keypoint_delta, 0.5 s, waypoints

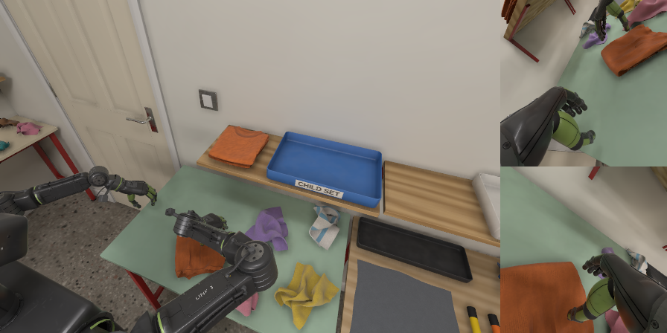R -155 842 540, 0 100 -1, 55 1 83, 84, tips 14 -3 124, 21 97 126, 4 96 125, -12 97 122, -27 97 106. L -456 832 682, 8 100 1, -96 8 -27, 42, tips 15 -18 124, 21 -76 126, 4 -75 126, -13 -76 122, -28 -78 109. Base. Camera 923, 0 67 75, 100 0 0

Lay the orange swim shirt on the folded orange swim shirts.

R518501520558499486441500512t500501500i500499500m500500500r500500500l500500500 L574504463504495461473506502t500500500i500500500m500500500r500500500l500500500 B500500500
